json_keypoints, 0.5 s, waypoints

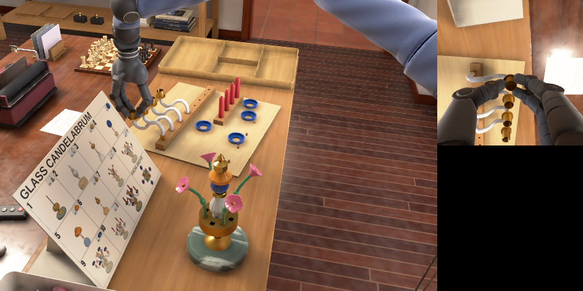R 636 -941 115, 1 0 -100, 65 -76 1, 13, tips 0 -20 176, 15 16 178, -15 15 177. Base. Camera 961 223 861, -38 -71 -59, -89 46 3
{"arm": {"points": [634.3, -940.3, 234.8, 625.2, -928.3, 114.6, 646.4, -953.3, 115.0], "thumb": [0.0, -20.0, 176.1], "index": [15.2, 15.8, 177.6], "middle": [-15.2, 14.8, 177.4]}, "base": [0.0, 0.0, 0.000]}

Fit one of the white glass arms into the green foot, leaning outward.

{"arm": {"points": [626.9, -905.5, 286.0, 619.6, -899.7, 165.9, 635.8, -911.3, 166.0], "thumb": [0.0, -8.5, 171.8], "index": [15.2, 6.1, 173.9], "middle": [-15.2, 7.1, 174.3]}}
